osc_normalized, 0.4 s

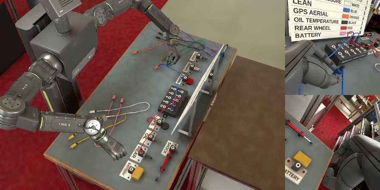R 490 -313 198, 0 0 -100, 100 0 0, 5, tips 15 26 91, 15 52 92, 5 37 62, -8 34 56, -18 32 50. L 422 357 91, -20 -80 -57, -97 25 0, 2, tips 12 -29 105, 13 -49 105, 6 -37 57, -9 -35 51, -18 -34 46. Base. Camera 908 -805 1381, -31 54 -78, 88 47 -3

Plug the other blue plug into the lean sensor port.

[0.000, 0.000, 0.000, 0.000, 0.000, 0.000, 0.88, 0.000, 0.000, 0.000, 0.000, 0.000, 0.000, 0.000, 0.000, 0.000, 0.000, 0.000, 0.000, 0.000, 0.000, 0.000, 0.202, 0.038, 0.017, -0.221, 0.007, 0.479, 1.00, 0.000, 0.000, 0.000, 0.000, 0.000, 0.000, 0.000, 0.000, 0.000, 0.000, 0.000, 0.000, 0.002, 0.000, -0.008, 0.000, 0.000, 0.000]
